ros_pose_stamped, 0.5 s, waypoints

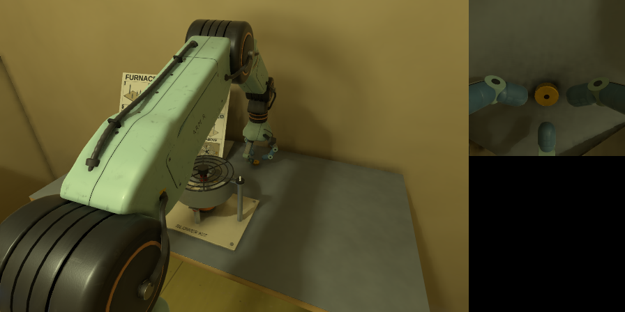R 637 51 25, 0 1 -100, -32 95 1, 40, tips 0 -28 132, 24 14 132, -24 14 133. Base. Camera -113 -190 526, 78 34 -53, 39 -92 0
pose: {position: {x: 0.6369, y: 0.0512, z: 0.0248}, orientation: {x: 0.162, y: -0.987, z: -0.003, w: 0.000}}
gripper: {position: 0.0399}
thumb: {thumb_x: 0.0000, thumb_y: -0.0281, thumb_z: 0.1324}
index: {index_x: 0.0240, index_y: 0.0143, index_z: 0.1323}
middle: {middle_x: -0.0241, middle_y: 0.0139, middle_z: 0.1327}
base: {forward: 0.0000, left: 0.0000, turn_left: 0.000}

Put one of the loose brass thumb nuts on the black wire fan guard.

pose: {position: {x: 0.6373, y: 0.0514, z: -0.0047}, orientation: {x: 0.158, y: -0.987, z: -0.004, w: 0.004}}
gripper: {position: 0.0397}
thumb: {thumb_x: 0.0000, thumb_y: -0.0277, thumb_z: 0.1331}
index: {index_x: 0.0240, index_y: 0.0144, index_z: 0.1322}
middle: {middle_x: -0.0241, middle_y: 0.0145, middle_z: 0.1330}
base: {forward: 0.0001, left: 0.0000, turn_left: 0.000}
